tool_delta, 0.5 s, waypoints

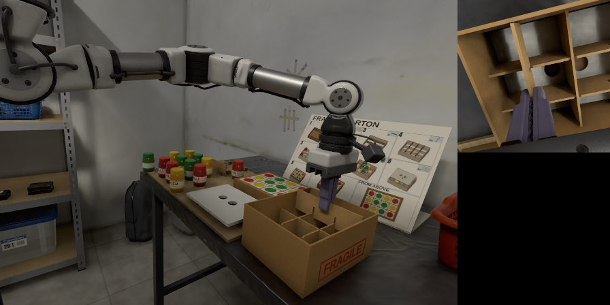R 224 207 463, 0 100 0, -83 0 -56, 2. Base. Camera 302, 1 22 98, 100 -6 0

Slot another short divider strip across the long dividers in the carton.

R500500510500500500498
